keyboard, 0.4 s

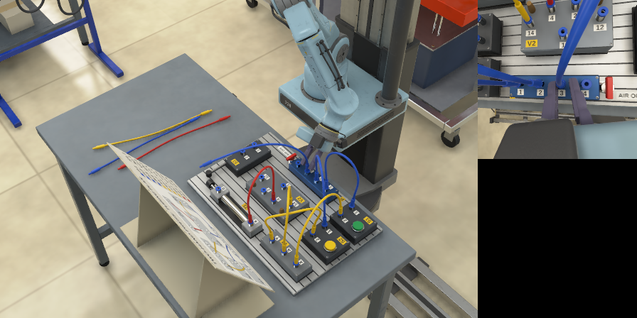R 135 1320 1164, -45 75 -48, -73 0 68, 17. Base. Camera 1398, -4 74 67, 100 5 0

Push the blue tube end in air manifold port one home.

> d18 r26 w15 e1
